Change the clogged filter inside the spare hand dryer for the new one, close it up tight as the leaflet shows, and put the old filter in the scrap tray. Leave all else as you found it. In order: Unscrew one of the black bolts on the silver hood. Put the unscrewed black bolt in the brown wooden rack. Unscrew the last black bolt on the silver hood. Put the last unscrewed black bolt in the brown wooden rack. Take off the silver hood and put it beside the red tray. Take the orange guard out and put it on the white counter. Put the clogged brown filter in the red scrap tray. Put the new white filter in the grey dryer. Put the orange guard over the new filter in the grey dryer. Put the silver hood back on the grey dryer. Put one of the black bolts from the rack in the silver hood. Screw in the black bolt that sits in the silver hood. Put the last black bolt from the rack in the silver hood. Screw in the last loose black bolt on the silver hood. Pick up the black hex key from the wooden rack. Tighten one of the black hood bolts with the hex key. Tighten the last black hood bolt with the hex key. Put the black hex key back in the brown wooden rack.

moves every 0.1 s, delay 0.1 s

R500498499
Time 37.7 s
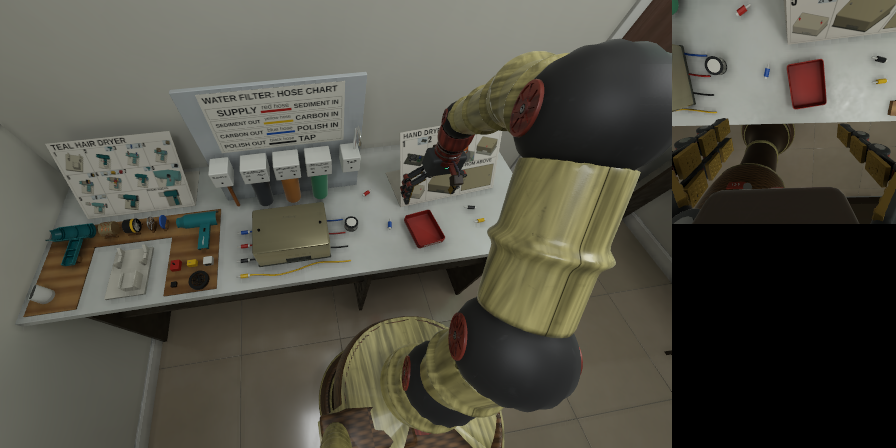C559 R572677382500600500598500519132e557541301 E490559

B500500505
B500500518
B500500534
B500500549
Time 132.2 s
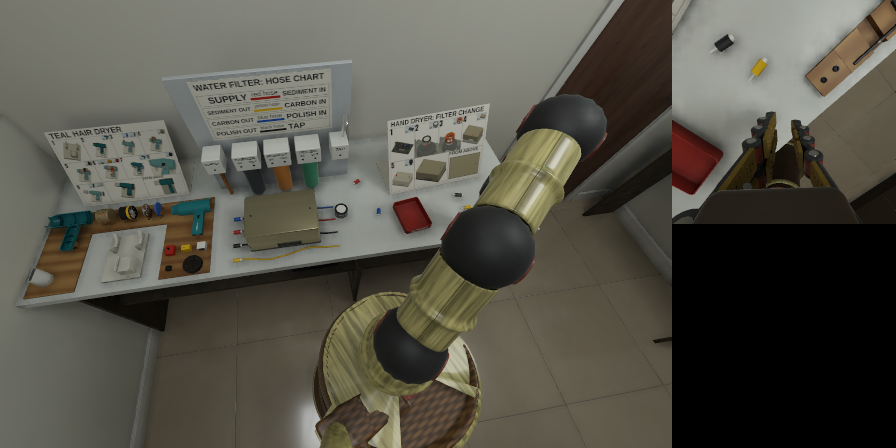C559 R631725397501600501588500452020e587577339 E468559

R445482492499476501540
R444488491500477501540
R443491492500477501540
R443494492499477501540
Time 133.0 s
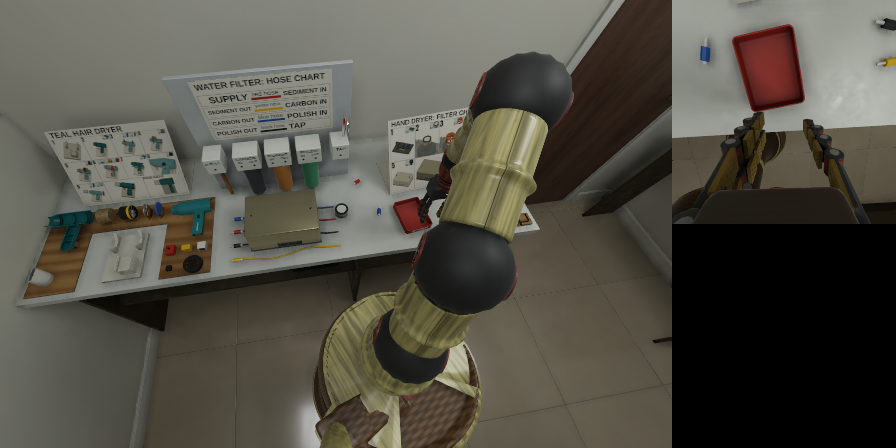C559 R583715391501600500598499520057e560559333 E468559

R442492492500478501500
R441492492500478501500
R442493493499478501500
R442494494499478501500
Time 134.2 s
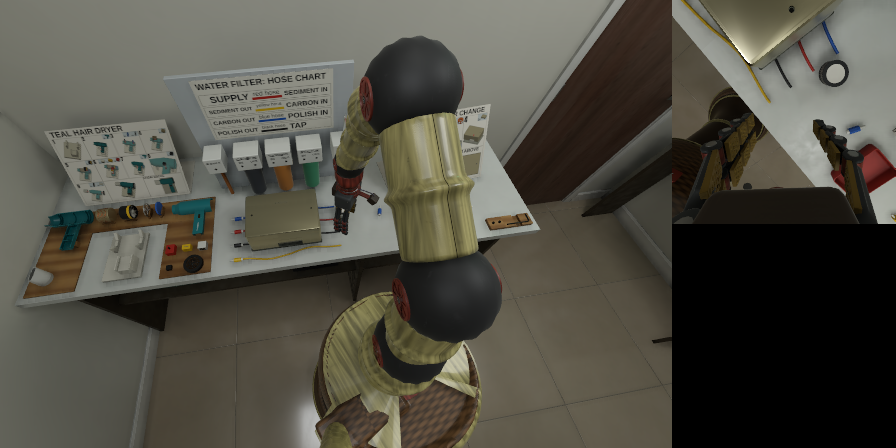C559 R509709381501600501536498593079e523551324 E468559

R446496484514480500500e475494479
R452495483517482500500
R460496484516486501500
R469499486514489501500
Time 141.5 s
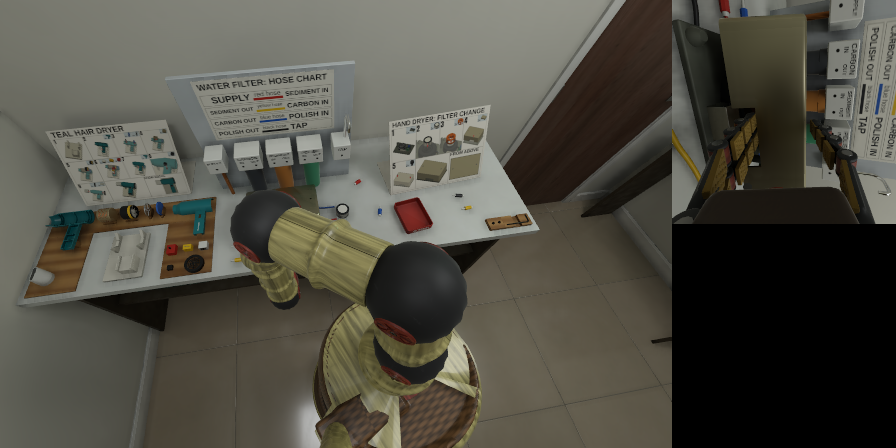C559 R457716380483531594495405530072e480594306 E468559

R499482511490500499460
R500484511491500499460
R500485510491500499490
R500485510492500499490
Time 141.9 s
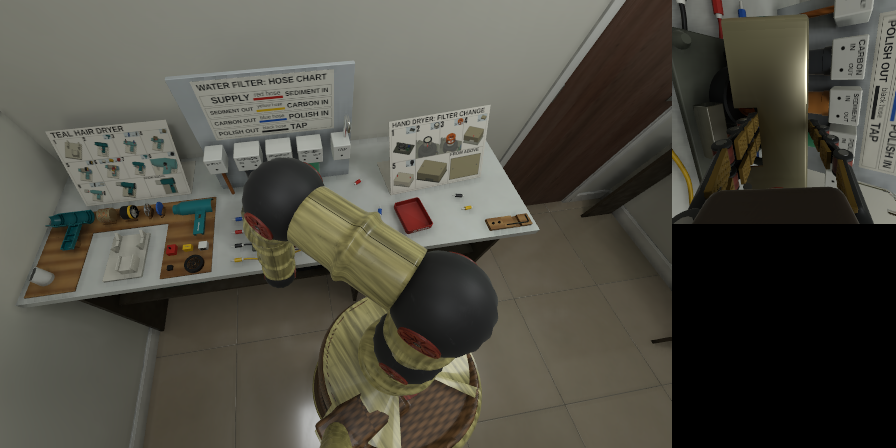C559 R456710385484546587492411546065e488578307 E468559

R500486510493500499490
R500486511493500499500
R500484511493500499500
R500482511494500499500
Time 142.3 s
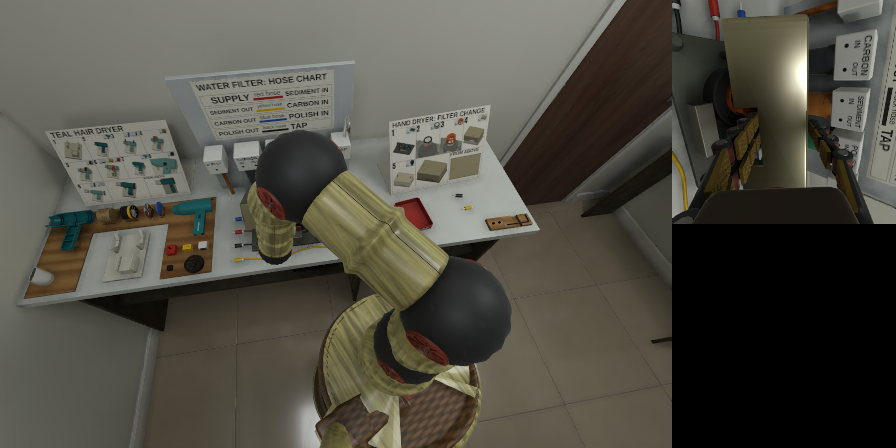C559 R456706389485558580490418557065e495568308 E468559

R499479510496500499500
R499475509497500500500
R498473509497500501500
R500474511496501500500
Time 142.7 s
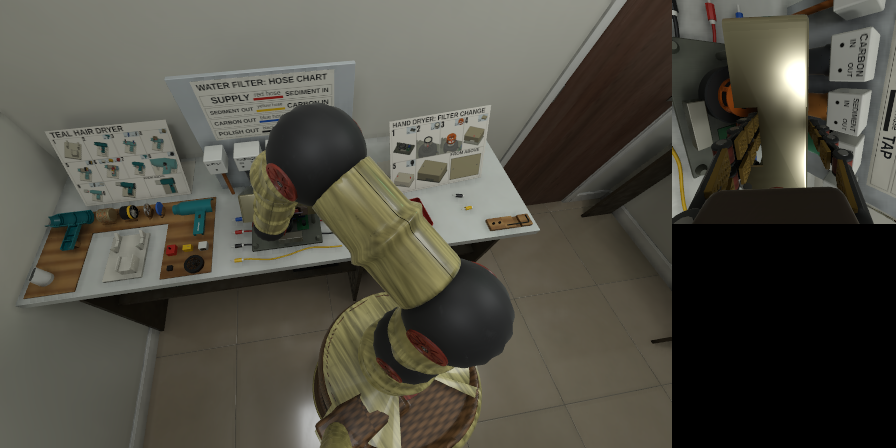C559 R455698393487568572488427567065e500559307 E468559

R500475512495501499500
R499475513494500499500
R498473511494500499500
R501471507494500499500
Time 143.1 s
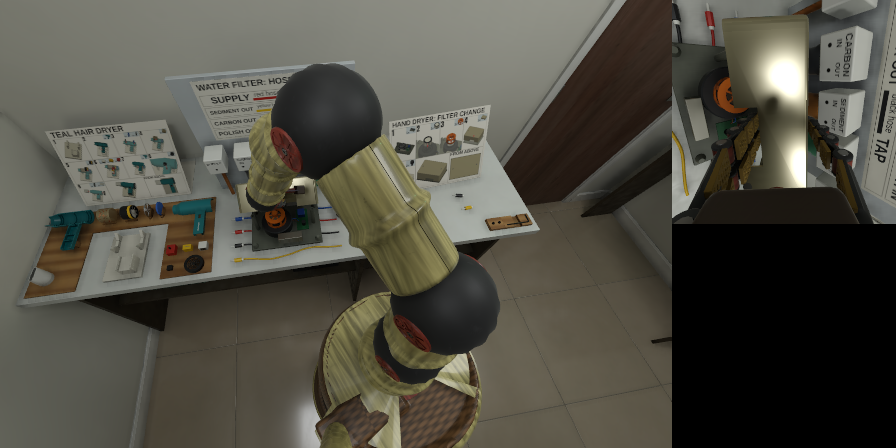C559 R454689398489578562486437577065e503550309 E468559

R502468503494500499500
R504465498495501500500
R507465493495501500500
R516470491496502500500
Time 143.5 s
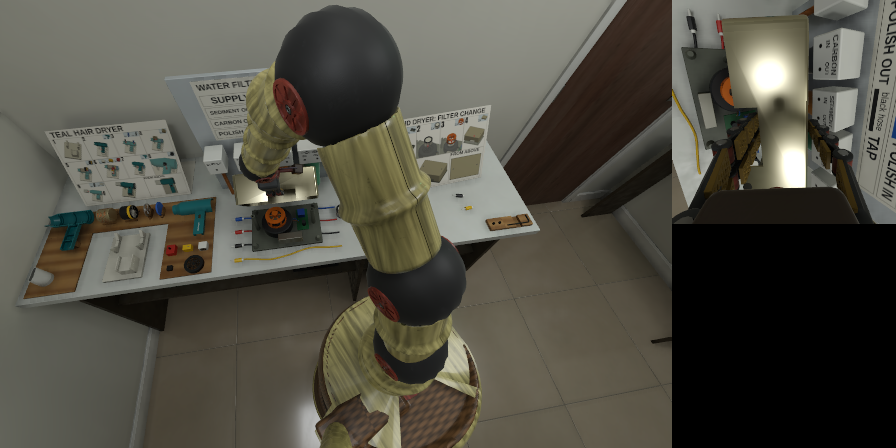C559 R455677397491585551486448584065e506538309 E468559

R527476491497505500500
R542484492498508499500
R551490493498509499500
R557494494499510500500
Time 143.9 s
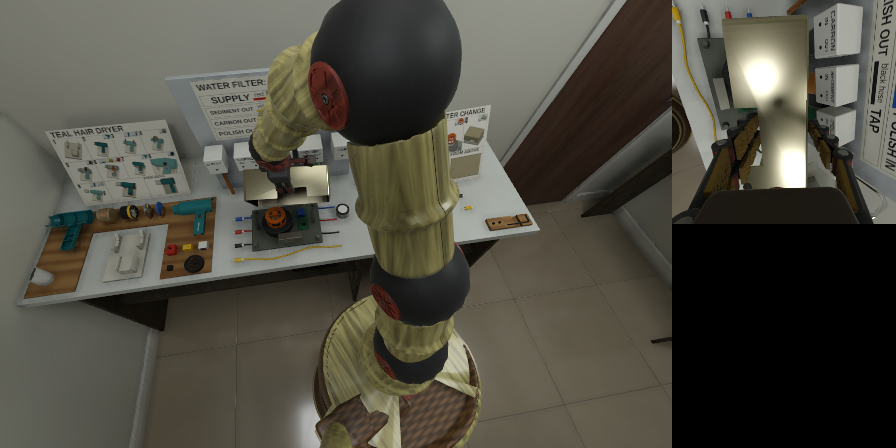C559 R468670394495589545492454589065e514532303 E468559

R558495494499511500500
R558496493498511499500
R557496493497511499500
R556497496497513500500
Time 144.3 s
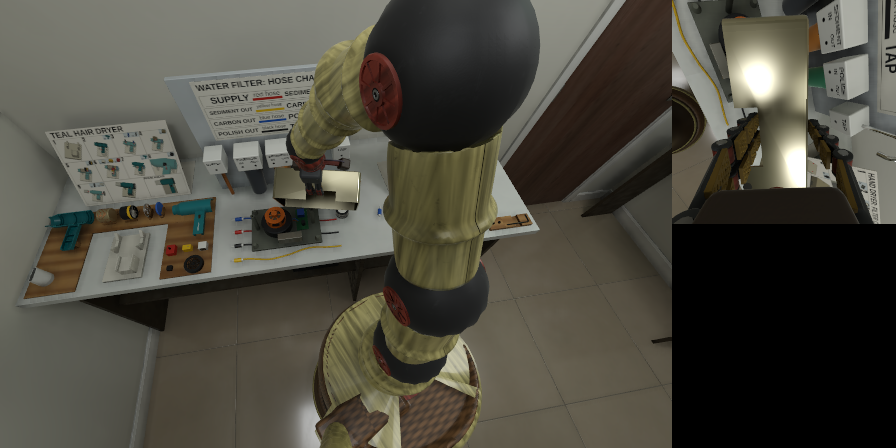C559 R489669392500591542505458591065e523529299 E468559

R555497500497515500500
R554498504497517500500
R552498506497518501500
R552498506496518501500
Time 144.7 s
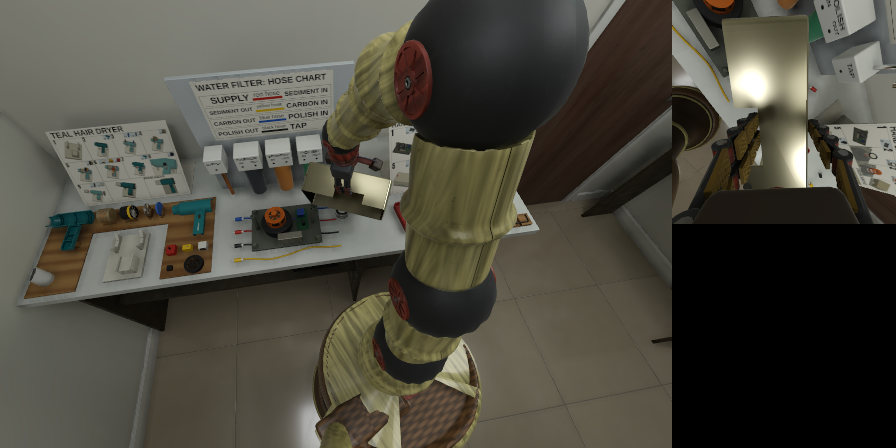C559 R512670393508593535525464590065e529528298 E468559

R553496506496519501500
R554494506497519501500
R554494506497518501500
R554495507497518502500
